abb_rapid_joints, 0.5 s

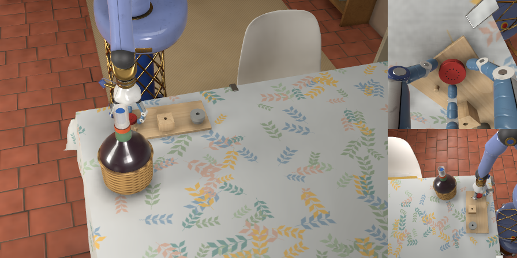R joints 3 48 -1 123 4 9 -128, 421 -22 28, 0 0 -100, -50 87 0, 54, tips 0 -35 147, 30 17 147, -30 18 147. Torso joints 587. Camera 1500 37 1084, -69 10 -72, 11 99 3
MoveAbsJ [3.2,47.6,-0.6,123.1,4.2,9.4,-127.6], vmax, fine, tool0;
g_MoveTo 54.3;
Set_thumb [0.0,-35.5,146.9];
Set_index [30.5,17.4,146.6];
Set_middle [-30.2,17.6,146.8];
Set_torso [587.3];

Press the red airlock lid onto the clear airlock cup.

MoveAbsJ [3.3,47.9,-0.5,123.1,4.2,9.1,-127.6], vmax, fine, tool0;
g_MoveTo 47.6;
Set_thumb [0.0,-29.7,146.9];
Set_index [25.9,15.2,146.5];
Set_middle [-26.1,15.1,146.7];
